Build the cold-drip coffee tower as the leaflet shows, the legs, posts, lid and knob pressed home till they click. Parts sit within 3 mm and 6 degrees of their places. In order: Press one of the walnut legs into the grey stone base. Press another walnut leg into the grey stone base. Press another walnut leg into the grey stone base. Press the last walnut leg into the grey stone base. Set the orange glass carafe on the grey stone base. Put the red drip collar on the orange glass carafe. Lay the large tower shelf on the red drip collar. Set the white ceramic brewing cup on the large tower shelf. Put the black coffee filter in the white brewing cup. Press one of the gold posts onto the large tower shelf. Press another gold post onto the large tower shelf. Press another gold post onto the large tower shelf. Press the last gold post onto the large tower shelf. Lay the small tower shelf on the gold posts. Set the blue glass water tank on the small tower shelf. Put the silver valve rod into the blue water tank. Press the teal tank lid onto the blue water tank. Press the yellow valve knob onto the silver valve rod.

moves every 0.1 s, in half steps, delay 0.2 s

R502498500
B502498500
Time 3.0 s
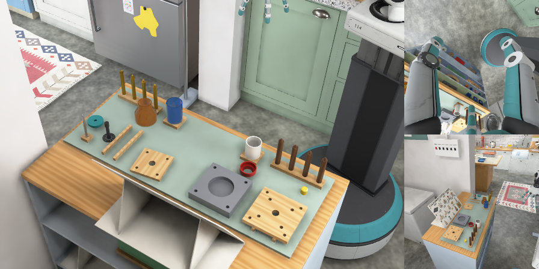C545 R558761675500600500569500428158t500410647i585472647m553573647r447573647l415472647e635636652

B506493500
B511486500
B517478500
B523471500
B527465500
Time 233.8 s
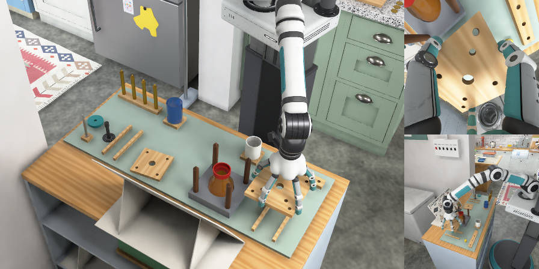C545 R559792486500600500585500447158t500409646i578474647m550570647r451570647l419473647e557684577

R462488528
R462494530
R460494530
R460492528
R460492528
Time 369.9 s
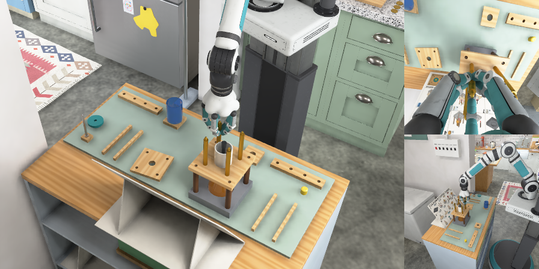C545 R514772524500600500522500402009t500489647i511497647m508511648r492511647l488497648e538651604

R500504504t499515491m483481483
R500504506t499515491r515481484
R500504506
R500506504
R500508504
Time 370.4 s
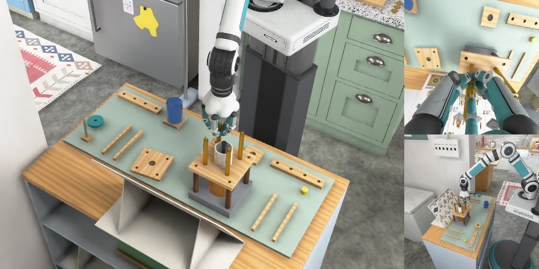C545 R514774525500600500522500402009t500490647i510497646m507510647r492511647l489497647e538651604

hold
R500510504
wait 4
Rt499515491i482507488l522509485
Rt499515491
Rt499515491
Rt499515491
Rt499515491
R500508504t499515491
R500506504t499515491
R500502504t499515491
R502498504t499515491
R500496504t499515491
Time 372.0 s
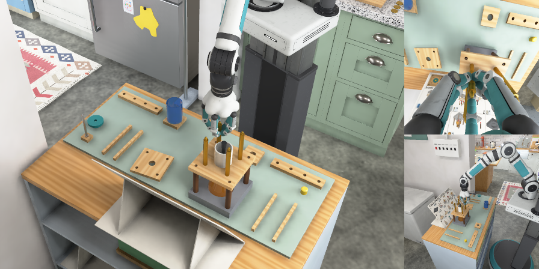C545 R514774525500600500522500402009t500490647i510497646m507510647r492511646l489497647e538651604

R500496504t499515491
Rt499515491
Rt499515491
Rt499515491
Rt499515491
Rt499515491
Rt499515491
Rt498515491
Rt498515491
Rt498515491
R500494502t498515491
R500492502t498515491
Rt498515491l522509484
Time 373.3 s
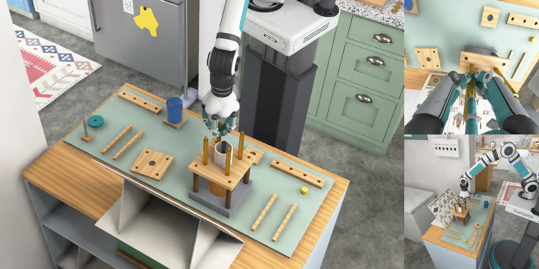C545 R514773525500600500522500402009t500490647i511497646m507510647r492511647l489497647e538651604

Rt498515491
Rt498515491
Rt498515491
Rt498515491
Rt498515491
Rt498515491
Rt498515491
Rt498515491
R500500504t498515491
R500502504t498515491
Rt498515491
Rt498515491
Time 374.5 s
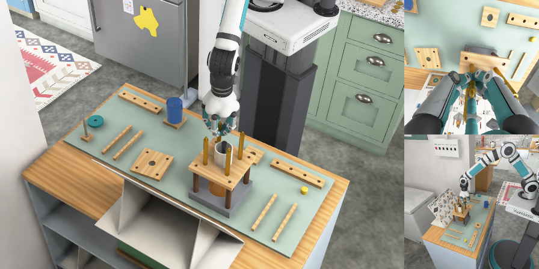C545 R514774525500600500522500402009t500490647i511497646m507510647r492511647l489497647e538651604

Rt498515491
Rt498515491
Rt499512493i486505491m487485488r512486489l517507489
Rt500504498i495502497m495495497r504495497l506502497
Rt500499500i501500500m500501500r499500500l499500500
R500500504
Rt500499499m500500499r500500499
Ri501500499m500500499r500501499l500500499
Rt500497499i503499499m501502499r499502499l498499499
Rt500493500i507498500m504505499r496506500l494498499
Rt500493500i507498500m504506499r496506500l493497499
Ri504499501m502503500r497504500l496498500
